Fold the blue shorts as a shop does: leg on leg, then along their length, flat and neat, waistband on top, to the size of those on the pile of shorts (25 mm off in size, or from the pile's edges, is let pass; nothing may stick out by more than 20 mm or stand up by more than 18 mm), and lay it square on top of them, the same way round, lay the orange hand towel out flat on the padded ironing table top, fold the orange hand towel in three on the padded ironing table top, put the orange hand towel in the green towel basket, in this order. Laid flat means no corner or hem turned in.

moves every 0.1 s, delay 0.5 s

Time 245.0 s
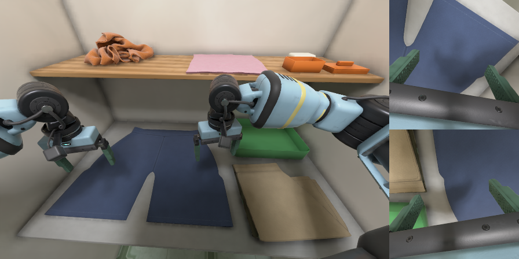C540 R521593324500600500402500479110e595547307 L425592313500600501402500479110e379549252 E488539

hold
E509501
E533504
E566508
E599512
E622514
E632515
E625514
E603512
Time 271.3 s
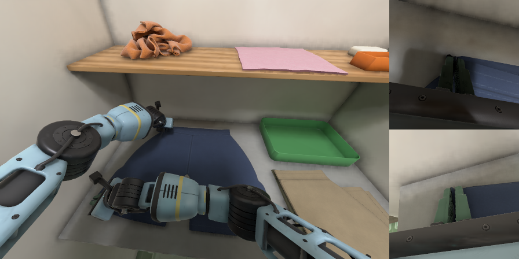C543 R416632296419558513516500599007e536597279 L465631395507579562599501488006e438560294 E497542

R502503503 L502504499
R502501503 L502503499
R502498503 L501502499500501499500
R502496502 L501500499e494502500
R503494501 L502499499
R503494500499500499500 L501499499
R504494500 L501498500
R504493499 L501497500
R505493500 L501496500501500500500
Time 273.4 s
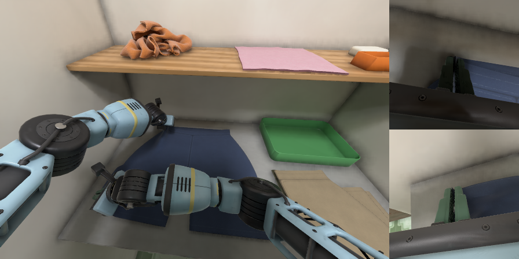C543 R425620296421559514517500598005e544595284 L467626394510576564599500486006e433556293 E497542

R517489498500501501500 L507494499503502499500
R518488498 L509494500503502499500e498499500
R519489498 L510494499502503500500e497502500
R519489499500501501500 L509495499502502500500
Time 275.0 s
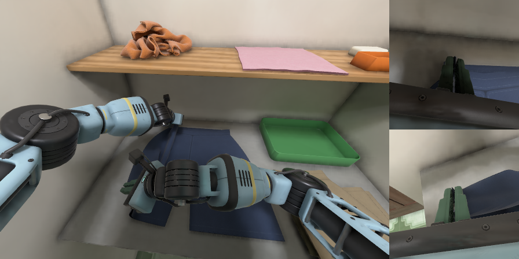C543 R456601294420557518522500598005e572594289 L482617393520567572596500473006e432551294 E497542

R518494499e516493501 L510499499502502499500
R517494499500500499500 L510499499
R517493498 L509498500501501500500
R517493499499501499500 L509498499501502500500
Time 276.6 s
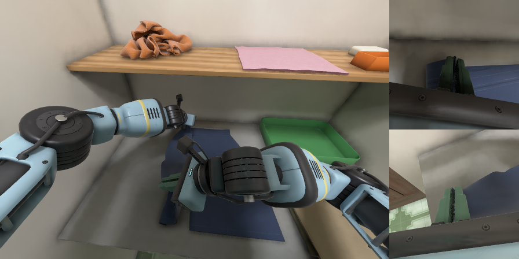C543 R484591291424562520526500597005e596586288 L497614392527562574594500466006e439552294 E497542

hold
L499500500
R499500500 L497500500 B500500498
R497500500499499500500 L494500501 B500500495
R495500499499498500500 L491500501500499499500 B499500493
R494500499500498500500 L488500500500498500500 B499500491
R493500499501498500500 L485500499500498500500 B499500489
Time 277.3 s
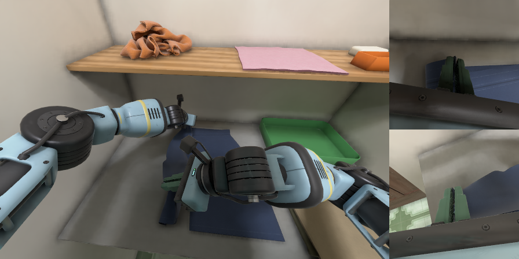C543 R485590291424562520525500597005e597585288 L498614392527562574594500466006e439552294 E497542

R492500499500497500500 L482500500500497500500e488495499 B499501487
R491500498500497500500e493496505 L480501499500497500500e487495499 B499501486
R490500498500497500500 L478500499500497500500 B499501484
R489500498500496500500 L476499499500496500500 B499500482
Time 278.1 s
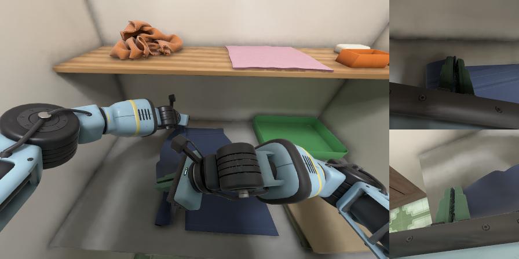C543 R479590290423562515520500598005e593584289 L486614391523562575596499471006e431550294 E497542

R486500496500495500500 L470500495500496500500 B499501477
R487500496500496500500 L470501495500496500500 B498501477
R486500495500496500500 L469501495500495500500 B498501477
R486500495500495500500 L470500494500495500500e481495492 B499501477
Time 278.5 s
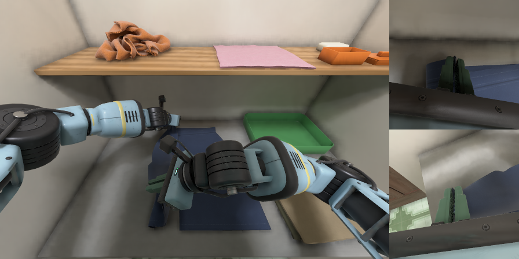C543 R474590289422562510513500599005e588584291 L474614390518562576597499478006e422549292 E497542

R487499495500495500500 L471500494500495500500 B499501477
R488500496500496500500 L472500494500496500500 B499500478
R488500494500496500500 L472500493500496500500 B499500479
R488499494500496500500 L473499493500496500500 B499501479
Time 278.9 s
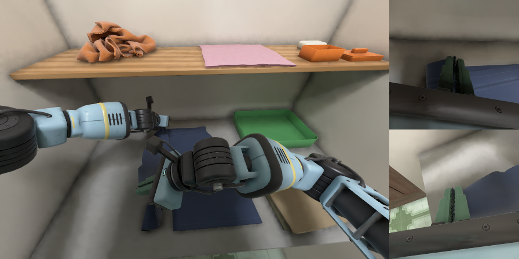C543 R468590287422562505506500600005e582584292 L461614388513562578599499485006e412548289 E497542

R489499495500496500500 L476500493500496500500 B498501481
R490500496500496500500 L477501493500496500500e487498493 B498501482
R492500495500497500500 L480500494500497500500e490495494 B499500484
R493500496500497500500 L483499495500497500500e490496493 B500500486
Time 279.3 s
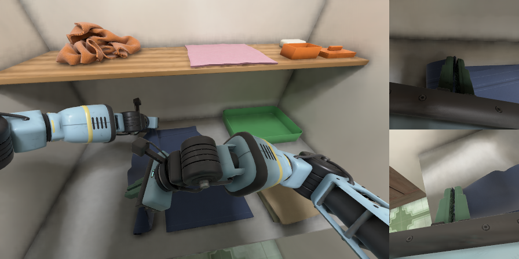C543 R462591285422563499499500600005e576583293 L448614385507562578600499492006e404548285 E497542

R493500497 L485500495e491501495 B500501488
R494501497500498500500 L487502495500498500500 B499501489
R495500497500498500500 L489500496500498500500 B499500491
R497499498 L493499497 B499500494
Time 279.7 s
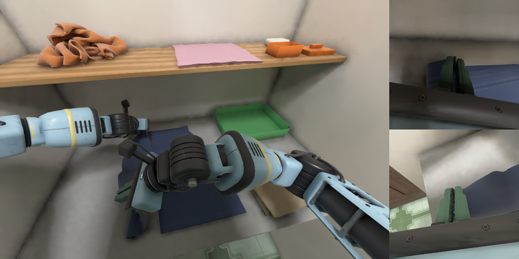C543 R458590283422563495493500600005e572583294 L438614382502562579600499498006e397546282 E497542

L496499499 B500500496
R499500500
hold
hold
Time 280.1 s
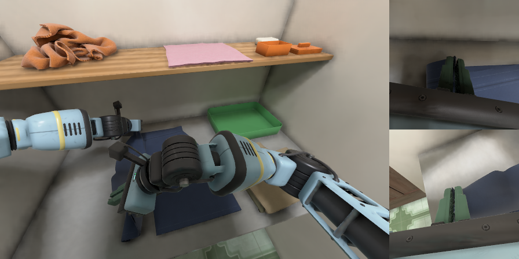C543 R455591281422563492490500599005e569582295 L431615380500562579600499501006e394547279 E497542

hold
L500500500
hold
hold
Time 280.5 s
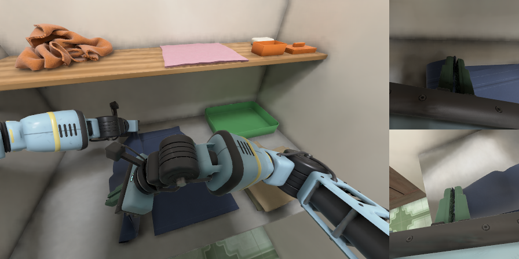C543 R454590281422562491489500599005e568582295 L429614379499562579600499502006e392547278 E497542

R504500501 L502500501
R509500502 L505500501
R512500503 L507500502
R512501503500500499500 L507500502
R512501503 L507500502500499500500
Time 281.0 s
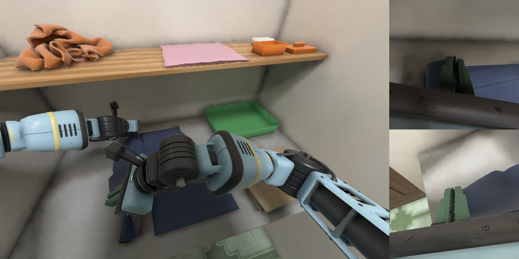C543 R454590281422562492489500599005e568582295 L429614379499562579600499502006e392547278 E497542

R513500503 L507499502
R514501504500500499500 L508499503
R515501504 L509500503
R516501504 L509500502
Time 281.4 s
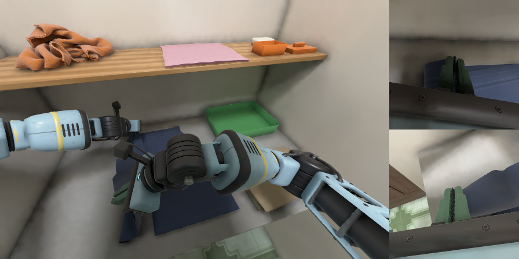C543 R458591282423563492489500599005e572582295 L432614380499562578600499502006e394547279 E497542

R516502504500500499500 L509500502501500501500
R516502504 L509500503
R517503505500500499500 L509501503500499500500
R518503505 L510500503e509498505
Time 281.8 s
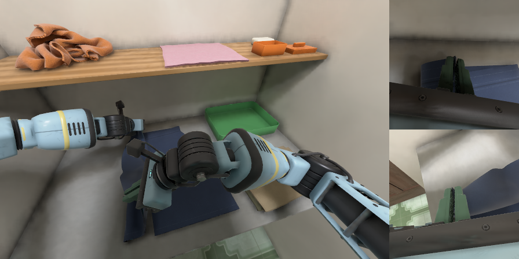C543 R465591284423564492489500599005e578582294 L435614381499562578600499502006e396548281 E497542

R518503504500500499500 L510500503
R518503505 L510500503
R518504505500500499500 L511501502
R519504505 L510500503501499500500
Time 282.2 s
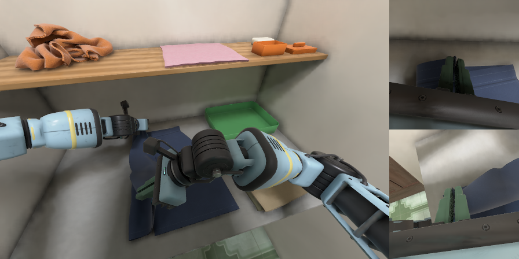C543 R472592286424565492489500599005e586582293 L439614382498562579600500503006e399549282 E497542

R519504505500500499500 L511500503
R519504505 L511500503500499501500
R519505505 L510500504
R518505505500499499500 L511500503500499500500
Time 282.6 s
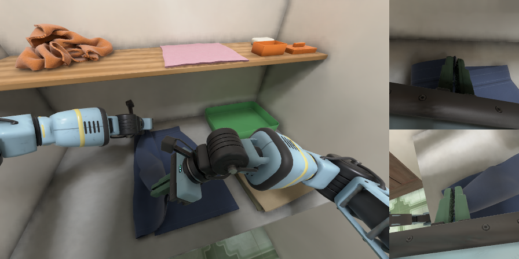C543 R480593288425566492489500599005e594582290 L444615383498562579600500503006e403549284 E497542

R518505505 L510501503
R518506505e518496491 L510501503500499500500
R518507504 L510502503
R517509505 L510502503499499500500e512499505
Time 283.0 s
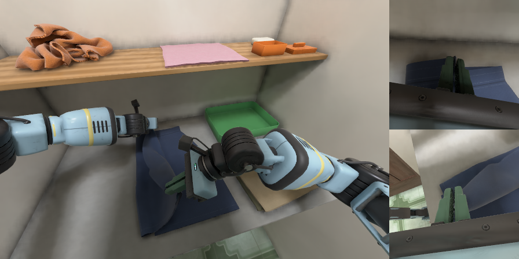C543 R488595290425566492490500599005e602582287 L449615385496561579600500505006e407550287 E497542

R516511505 L510503503499498500500
R516511505 L509503503
R516512504 L509504502500499500500
R515513504 L509504502500498500500
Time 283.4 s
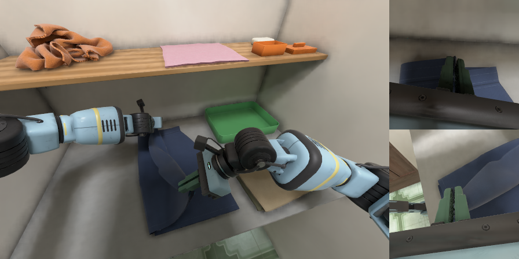C543 R496598292426567492489500599005e610581283 L453615386495561579600500507006e411551288 E497542

R515513504 L509504503
R515514504 L508505503499499500500
R514514504 L508505502499499500500
R513514504 L507505502
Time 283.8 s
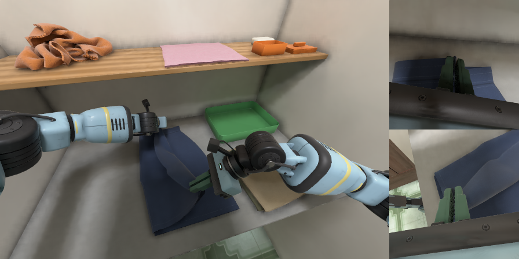C543 R504603294426567492489500599005e616582278 L457617387493562578600500509006e416551290 E497542

R512514503 L507505502500499500500
R511513503 L506505502499498500500
R510512503 L507504502
R510512503500501500500 L506504502500499500500
